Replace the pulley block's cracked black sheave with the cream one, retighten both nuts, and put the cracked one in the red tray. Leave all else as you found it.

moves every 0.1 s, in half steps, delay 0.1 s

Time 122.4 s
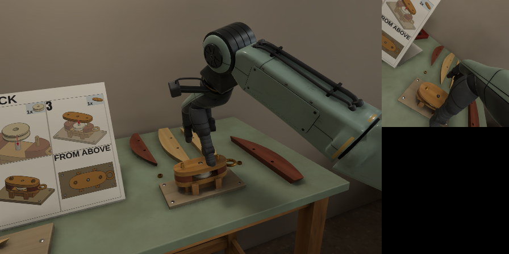C521 R500564384500600500465500594082t519487647i521624649m507552592r487549579e570539300

R511490512500490500500t500511501i500492501
R518494520500486500500t500511500i500491500
R523502524500482500500t500511500i500490500
R527508528501476502500t500511500i500490500
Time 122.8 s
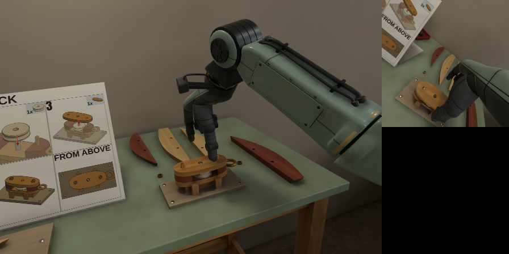C521 R502563386500600500459500591066t520499649i520615650m508553590r487549579e572539302

R530512529501472502500t500509497i500490500
R531514531500472500500t500510491i500490494
R528514530500472500500t501511484i500489488
R527512528500470500500t502508486i502490484
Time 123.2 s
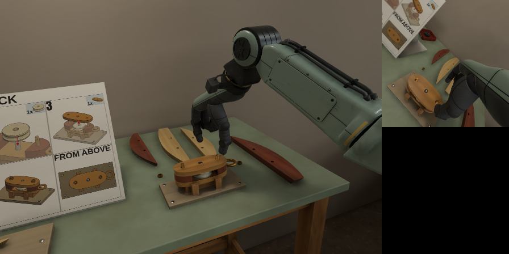C521 R508566393500600500441500581045t520513646i520601649m508553590r487549579e576539305

R527512528500468500500t502506489i502491487
R528512530501468502500t501506494i502491492
R527514528501470502500t500508497i501491497
R527514528500470500500t500510499i501494499
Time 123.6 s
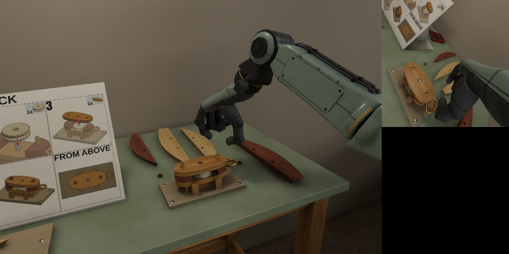C521 R514569399500600500424500564028t522523630i522587631m508553590r487549579e579537311

R527514528500470500500i500495500
R526514526500470500500i501495500
R526516526500470500500t500499500
R526520526500470500500t500499500i500497500
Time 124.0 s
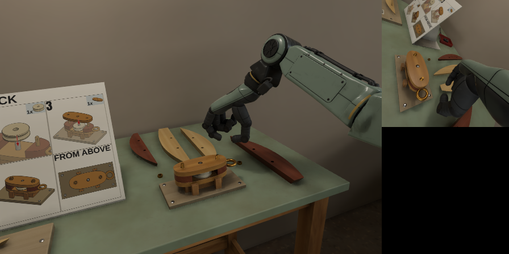C521 R520572405500600500411500545014t522533629i523580630m508553590r487549579e581534318

R526522526500470500500t500502500
R524522526500472500500t500504500i500499500
R520524523500476500500t500501499i500497499
R516526516500482500500t501500500i500499500
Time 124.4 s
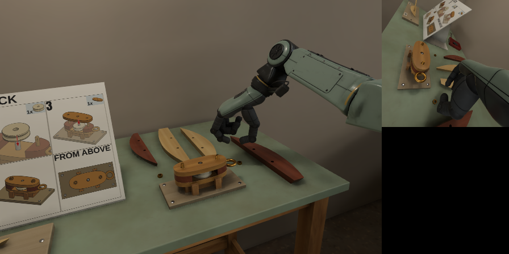C521 R527578412500600500402500521011t522535629i523577630m508553589r487549579e582527330

R510524510500486500500i500499500
R506520506500490500500t500503499i500497499m500500498r500500499
R504514502500494500500t500502500i500501500m500499500r500500501
R503508501m500500501
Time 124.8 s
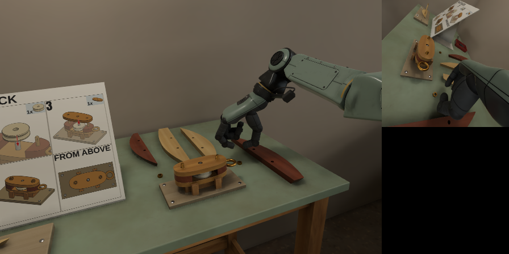C521 R528582414500600500401500511010t523535629i524575630m508553589r487549579e582525333

Rr500500501
R499500498
hold
R499504498
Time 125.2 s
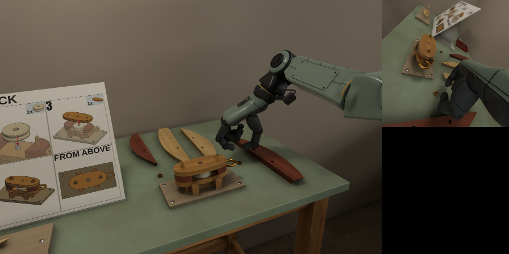C521 R529583414500600500401500510009t523537629i524577630m508553590r487549580e582524333

R500528491
R498550485500502500500
R499548489
R499532498
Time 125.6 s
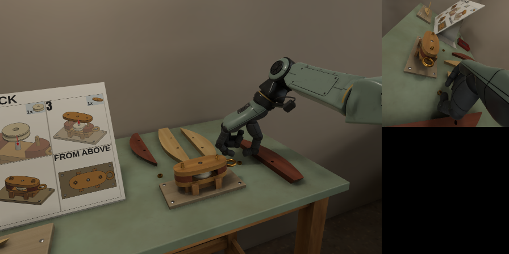C521 R528589412500600500401500511009t523537629i524577630m508553590r487549580e582526332

R500516500
hold
hold
hold
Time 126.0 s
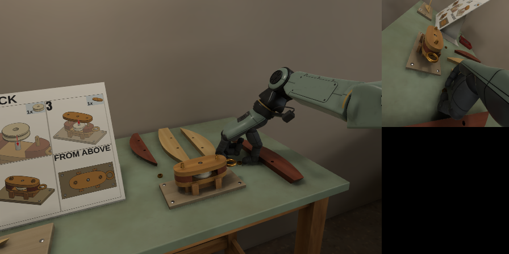C521 R528594412500600500401500511009t523537629i524577630m508553590r487549580e582526332

hold
hold
R502500499
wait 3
Rt499503500i500497500
Rt499505500i500495500
Rt500504500
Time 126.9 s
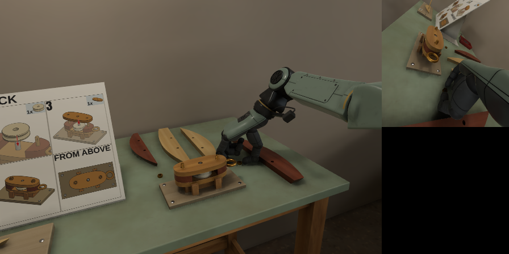C521 R529594412500600500401500511007t522538629i524575630m508553590r487549580e583526331

Ri500495500
Ri500495500
Rt500502500i501495500
Rt500499500i500499500
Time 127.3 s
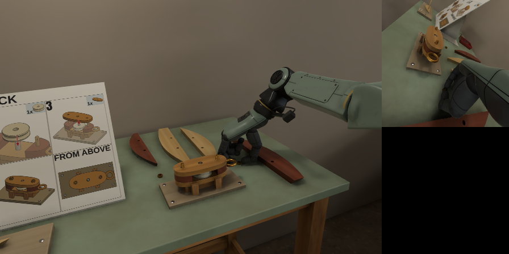C521 R529593412500600500401500511001t522541629i524570631m508553590r487549580e583526332

Rt500501499i500499499m500500499r500500499
Rt500503498i500498498m500499496r500500496
hold
Rt501504499i501497499m500500496r500500496
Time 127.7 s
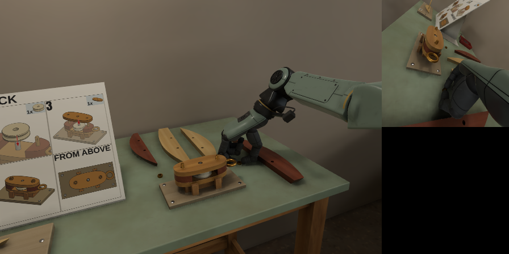C521 R529594412500600500401500511000t522541628i524569630m508552587r487549577e583526332

Rm500500496r500500497
Rm500500496r500500497
Rt500503499i500496499m500500496r500500497
Rm500500496r500501497
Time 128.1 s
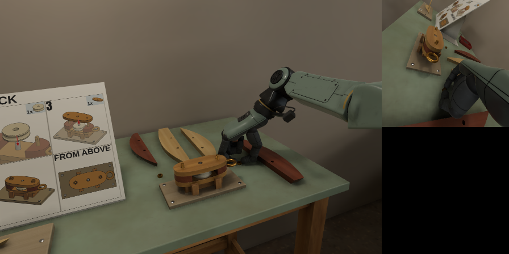C521 R529593412500600500401500511000t523542628i525569631m508552582r487549573e583526332

hold
R500498500i501496498m500501497r500501498
R500492500
R500486500r500501498
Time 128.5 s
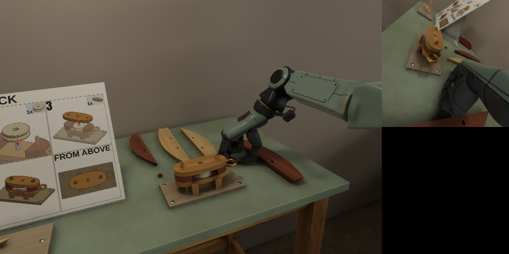C521 R529593412500600500401500511000t522542629i524568631m508553578r487550570e582526331

R500484500
R500482500
R500482500
R500480500
